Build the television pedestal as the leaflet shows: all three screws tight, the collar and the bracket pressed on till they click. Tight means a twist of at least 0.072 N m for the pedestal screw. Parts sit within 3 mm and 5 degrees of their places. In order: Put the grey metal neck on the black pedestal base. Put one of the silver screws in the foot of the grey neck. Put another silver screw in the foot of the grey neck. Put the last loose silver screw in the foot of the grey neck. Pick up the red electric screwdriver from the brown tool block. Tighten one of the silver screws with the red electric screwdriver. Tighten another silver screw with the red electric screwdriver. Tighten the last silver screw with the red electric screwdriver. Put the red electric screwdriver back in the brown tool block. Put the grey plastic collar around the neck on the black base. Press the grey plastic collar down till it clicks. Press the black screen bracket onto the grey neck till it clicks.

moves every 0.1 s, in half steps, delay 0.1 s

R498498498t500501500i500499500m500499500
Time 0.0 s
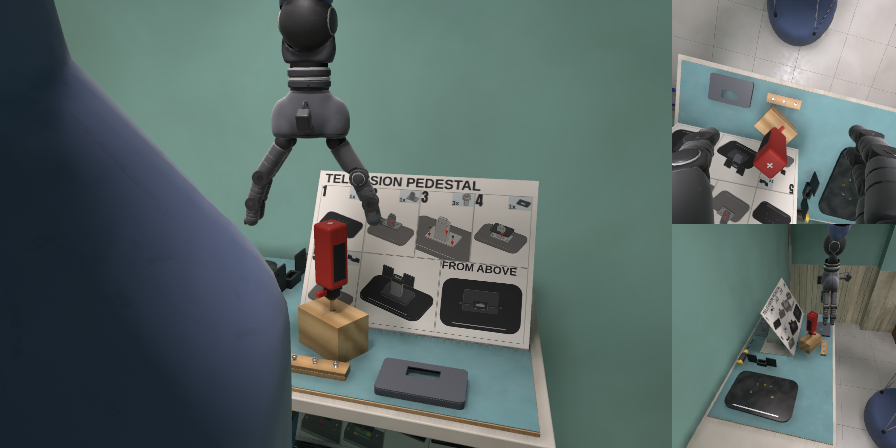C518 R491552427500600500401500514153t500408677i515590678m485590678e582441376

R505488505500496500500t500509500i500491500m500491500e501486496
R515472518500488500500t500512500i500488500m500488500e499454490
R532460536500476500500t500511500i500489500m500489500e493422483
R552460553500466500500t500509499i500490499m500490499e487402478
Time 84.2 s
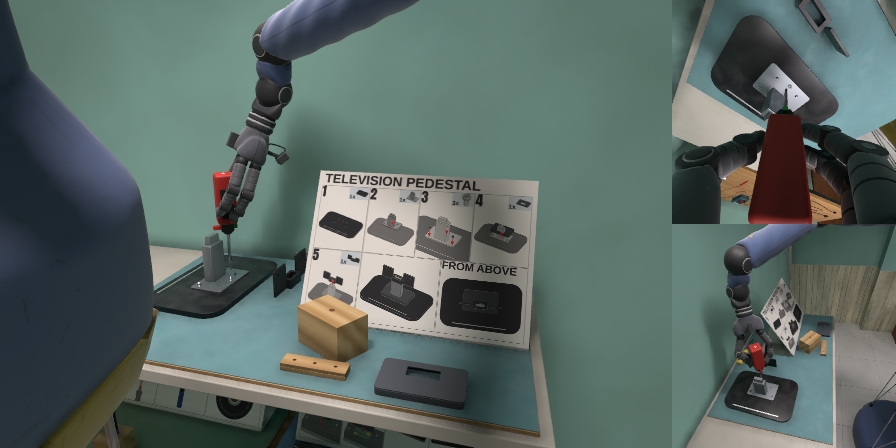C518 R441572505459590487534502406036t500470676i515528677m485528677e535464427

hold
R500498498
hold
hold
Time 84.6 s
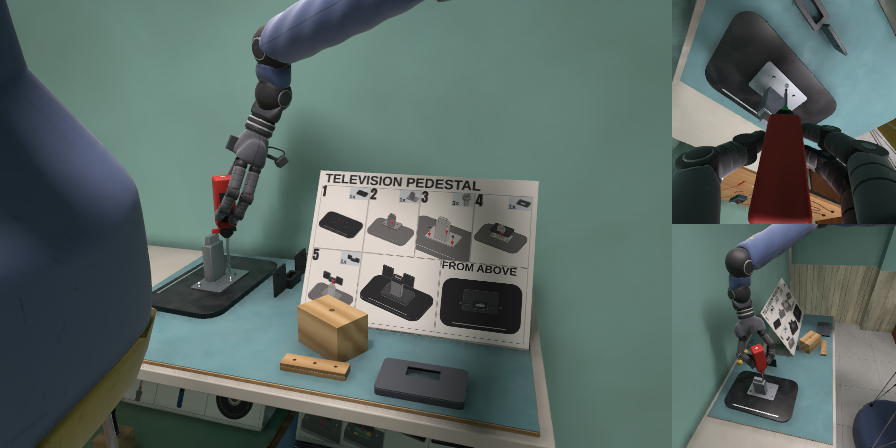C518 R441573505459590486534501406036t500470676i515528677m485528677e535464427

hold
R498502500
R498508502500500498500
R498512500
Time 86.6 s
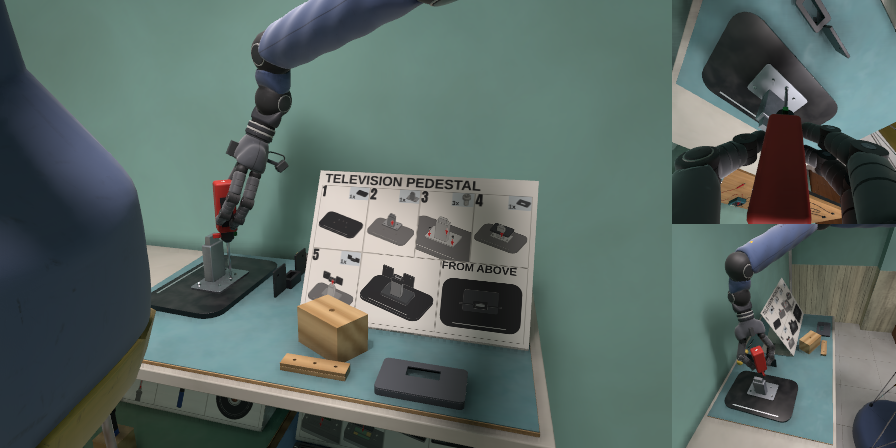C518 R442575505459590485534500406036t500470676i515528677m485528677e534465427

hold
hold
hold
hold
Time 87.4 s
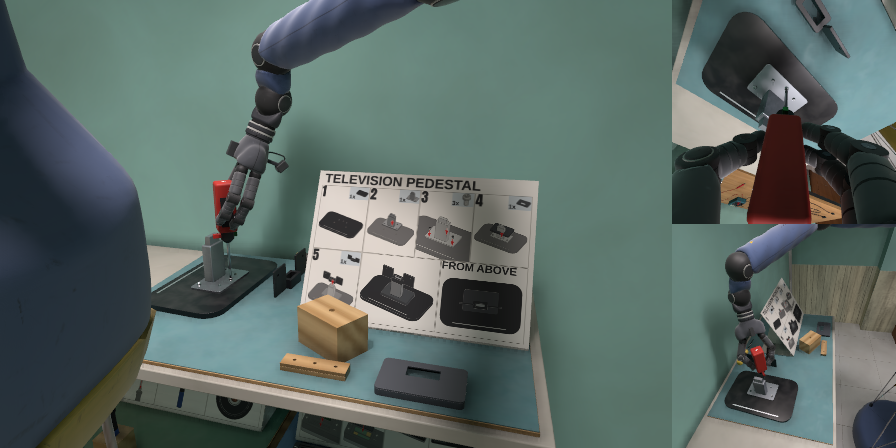C518 R441575505459590486534500406036t500470676i515528677m485528677e534465427

R500504498
hold
R497504496
hold
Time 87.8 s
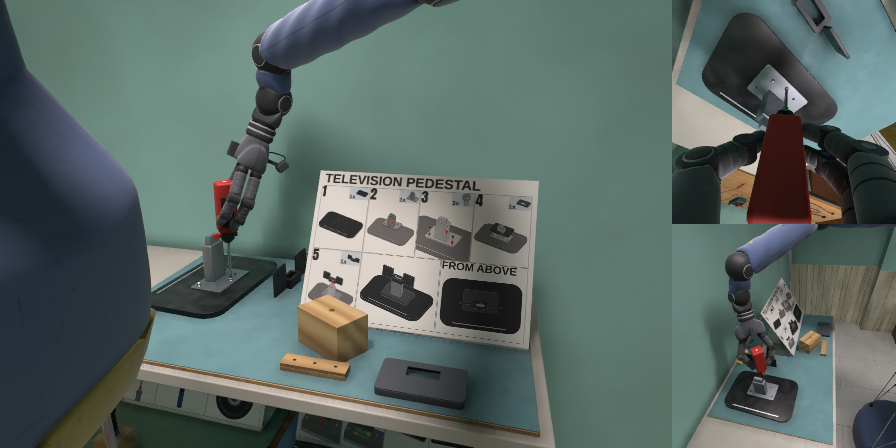C518 R442576505459590485534500406036t500470676i515528677m485528677e534466427

Rt500525491m500482495
hold
R497504496
hold
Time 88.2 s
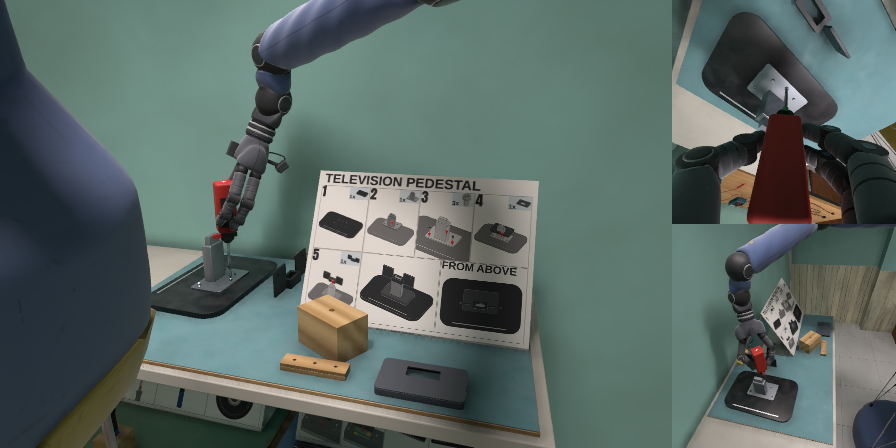C518 R441576505459590485534500406036t500470676i515528677m485528677e534466427

hold
hold
hold
R499504496
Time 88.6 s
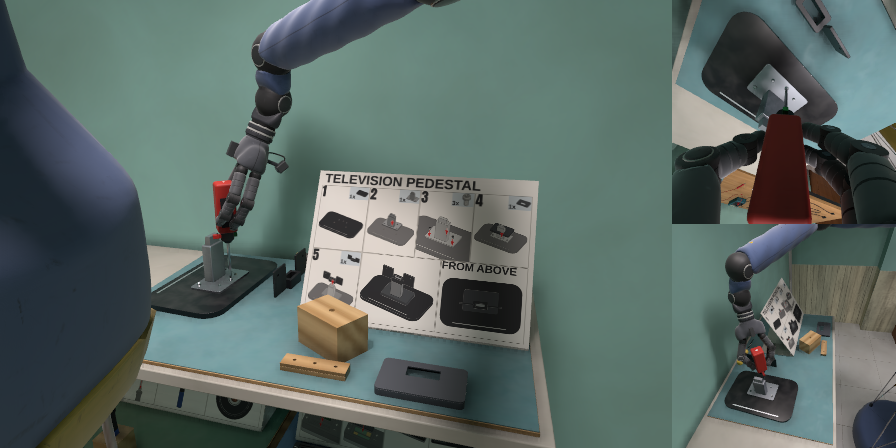C518 R441576505459590486534500406036t500470676i515528677m485528677e534466427

hold
hold
R495504497
hold
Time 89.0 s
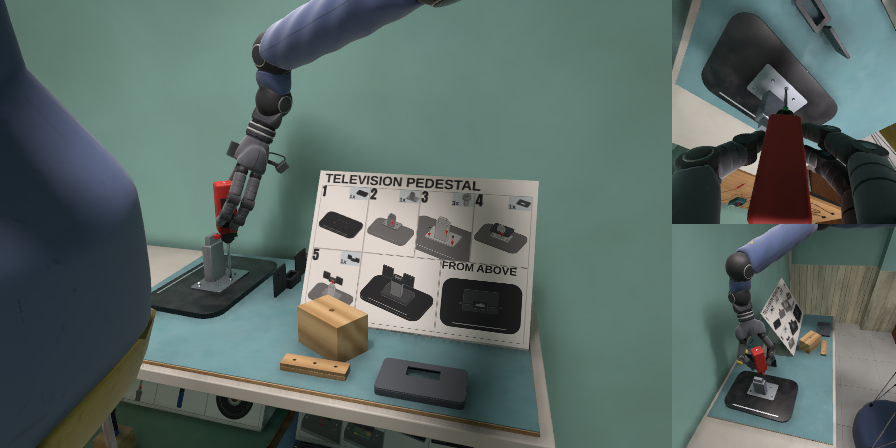C518 R441576505459590486534501406036t500470676i515528677m485528677e534466427

hold
hold
R498504498
hold
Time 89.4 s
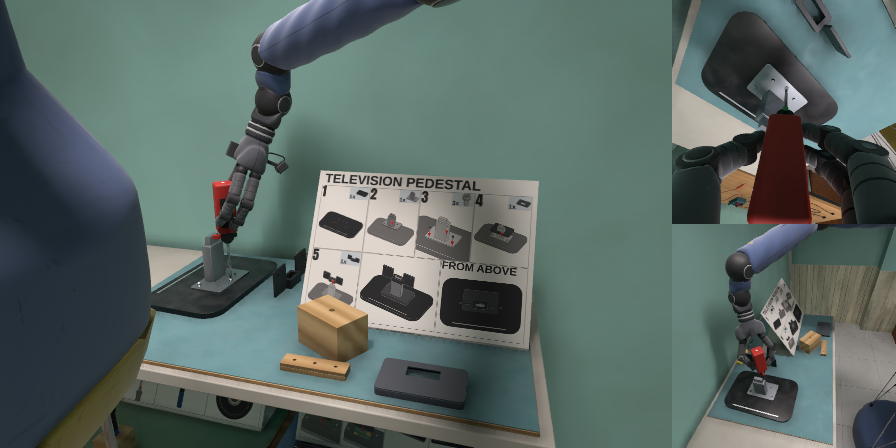C518 R441576505459590486534500406036t500470676i515528677m485528677e534466427

hold
hold
hold
R497504496
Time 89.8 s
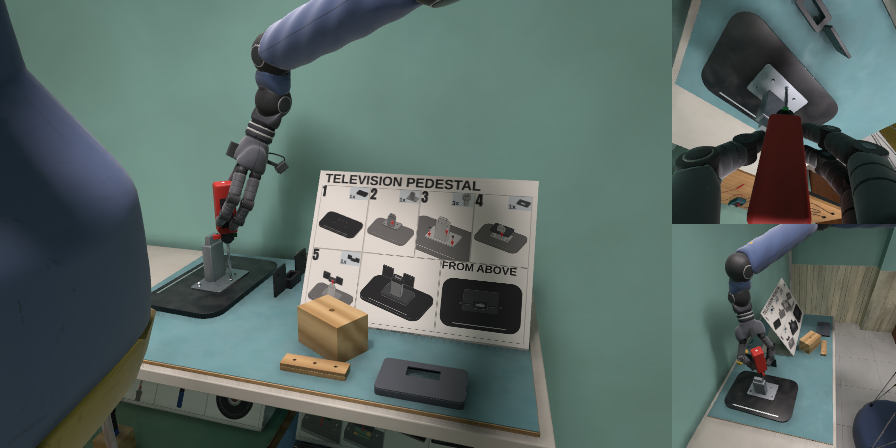C518 R441576505459590485534500406036t500470676i515528677m485528677e533466427

hold
R499506496
hold
hold
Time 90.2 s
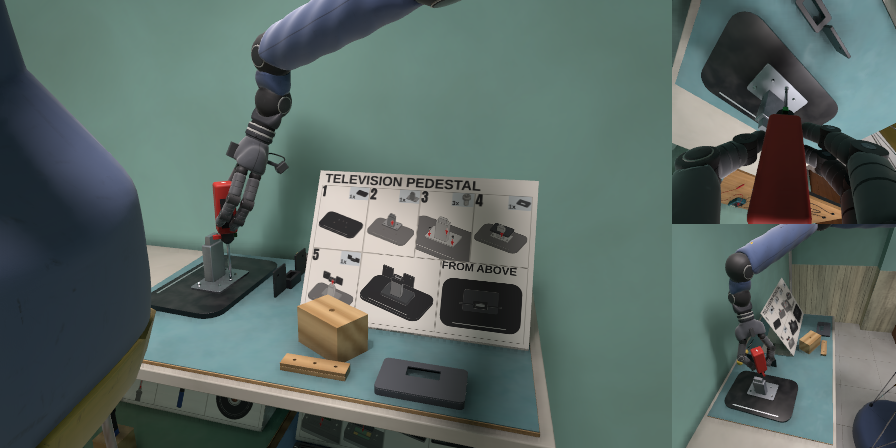C518 R441576505459590486534500406036t500470676i515528677m485528677e534466427

hold
hold
R498504498
hold
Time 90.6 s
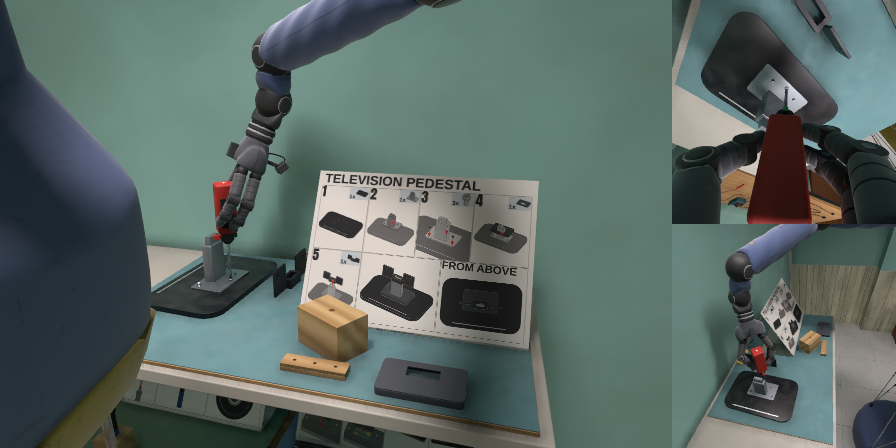C518 R442576505459590485534500406036t500470676i515528677m485528677e534466427

hold
R497504496
hold
hold
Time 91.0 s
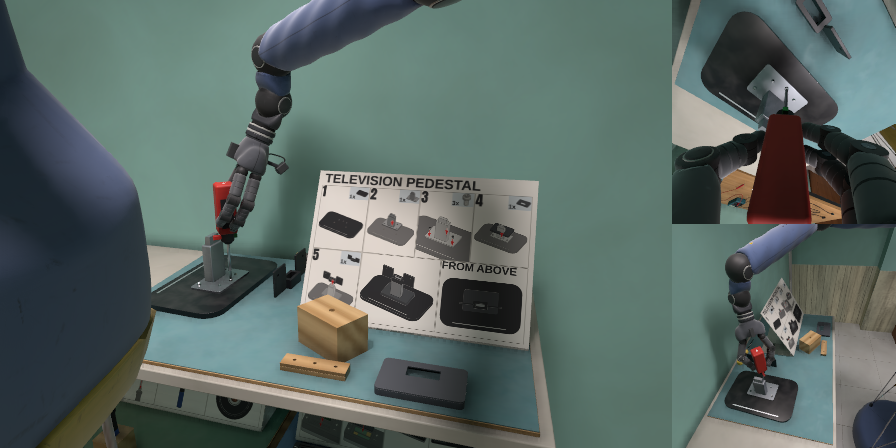C518 R441576505459590485534500406036t500470676i515528677m485528677e533466427

R498504498
hold
R497504496
hold
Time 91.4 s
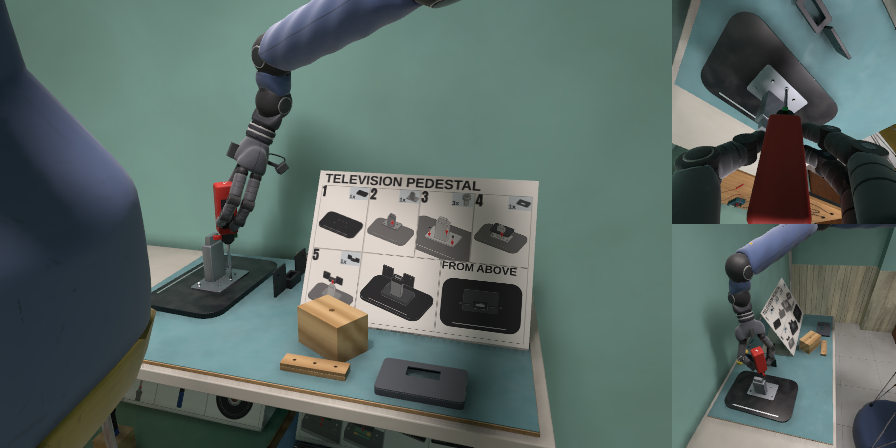C518 R442576505459590485535500406036t500470676i515528677m485529677e533466427

hold
hold
R494506499
hold
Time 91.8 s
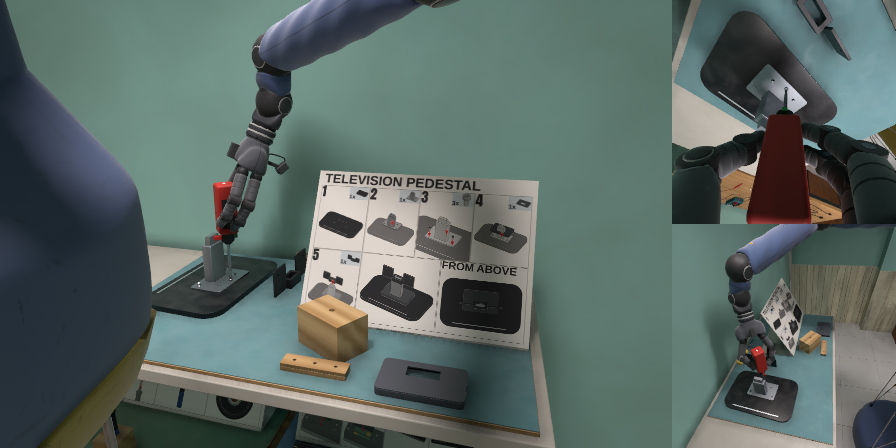C518 R442576505459590485536501407036t500470676i515528677m485529677e533466428

hold
hold
R497500496
R497496496502502498500
R497494496502498498500
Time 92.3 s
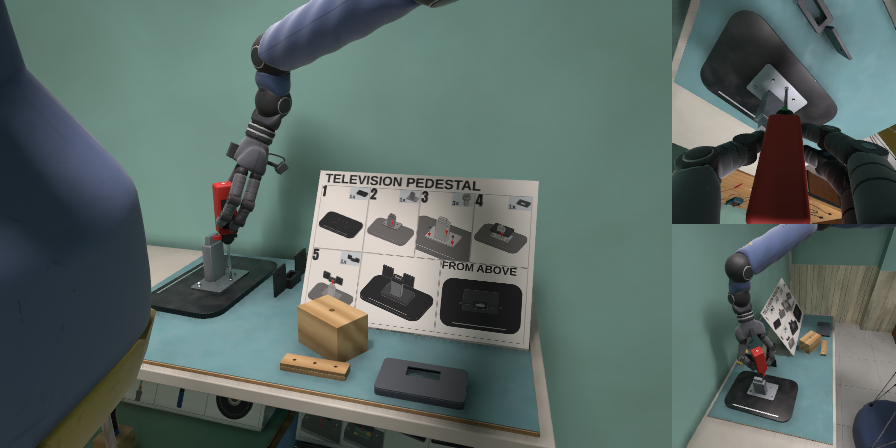C518 R441576505459590485536501407036t500470676i515528677m485529677e533465428

R496492499500492500500
R496492499
R498488498
R499474496
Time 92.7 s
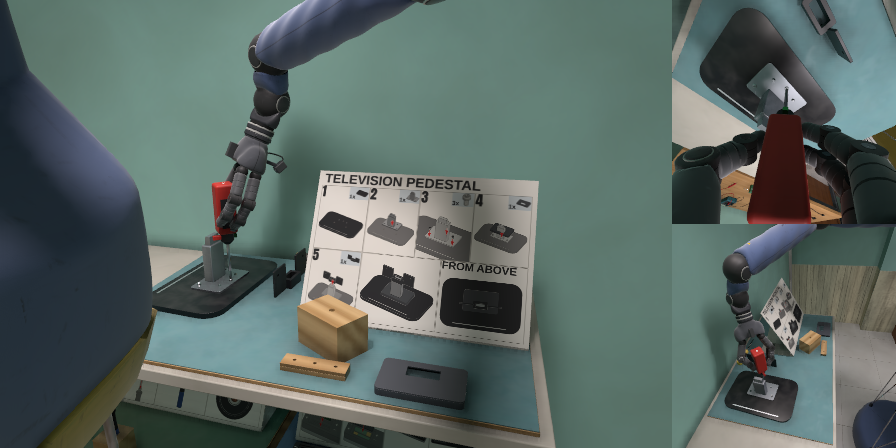C518 R441576505460590483540500408036t500470676i515528677m485529677e531464428

R495464491502502500500
R482472474502506500500
R466486461500510500500e517504491
R448494463500510500500
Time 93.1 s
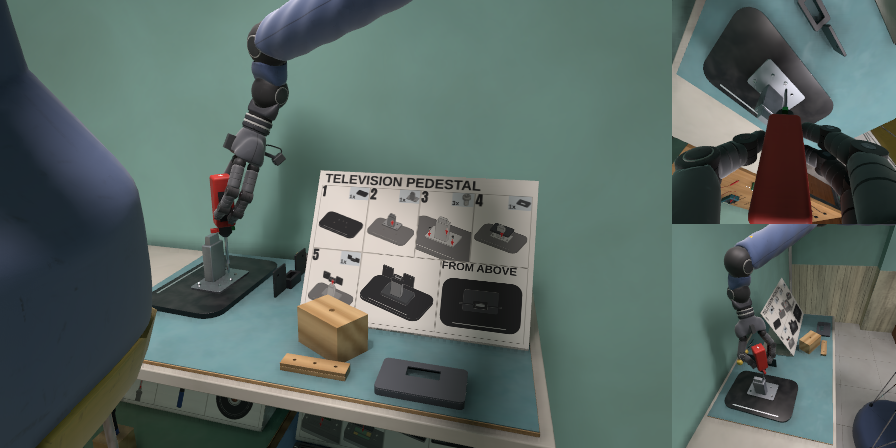C518 R439571501460590485537501407036t500470676i515528677m485529677e536463426

R434494476500508500500
R440500489
R460506500
R480504501
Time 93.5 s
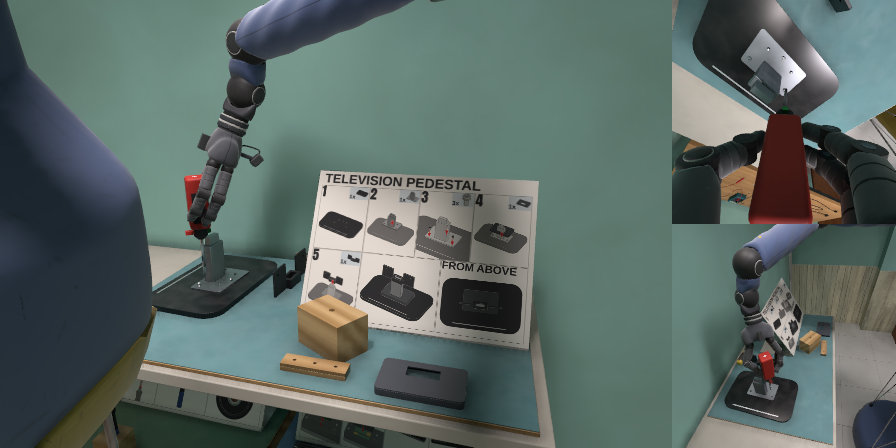C518 R427572498460591487533501406036t500470676i515528677m485529678e531465428

R493500497
hold
R499496496
hold
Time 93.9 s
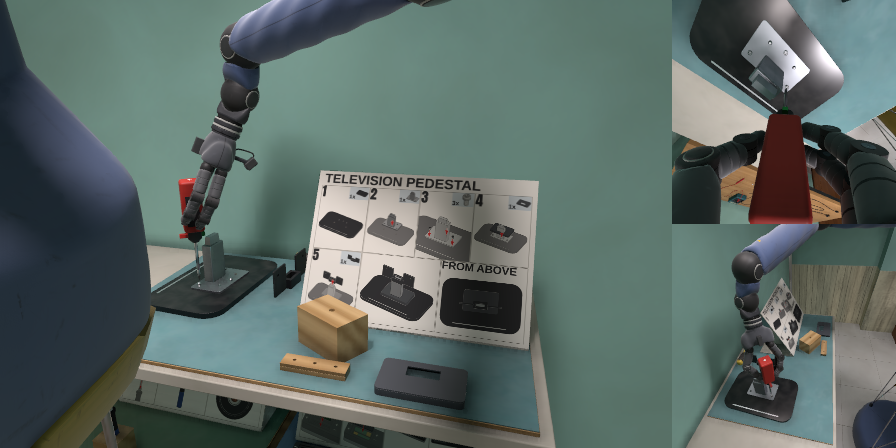C518 R426572498459590487533501406036t500470676i515528677m485529678e531465428

R496498499
hold
hold
R500502498
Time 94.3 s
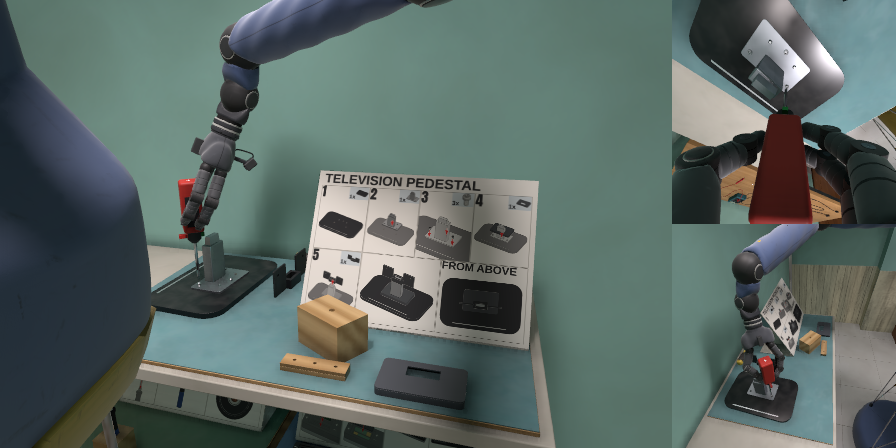C518 R426573498459590487533501406036t500470676i515528677m485529678e531465428

R500508498498500500500
R500512498
R498512498
hold
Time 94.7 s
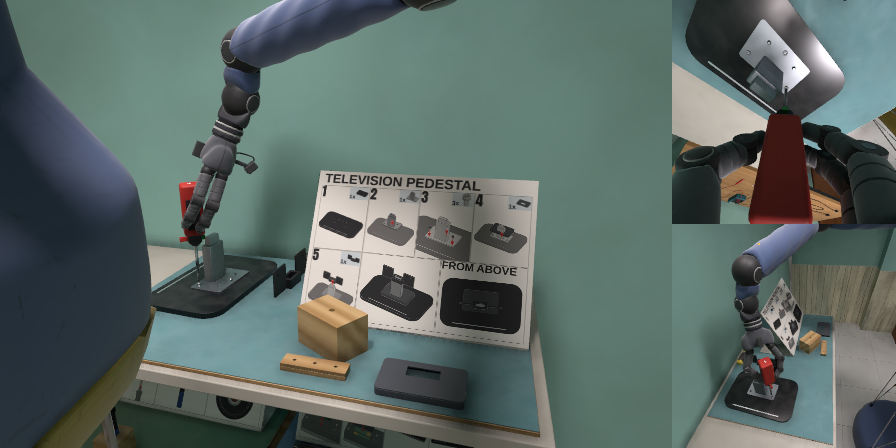C518 R426575498459590486533500406036t500470676i515528677m485529677e530467429

hold
hold
R499504496
hold
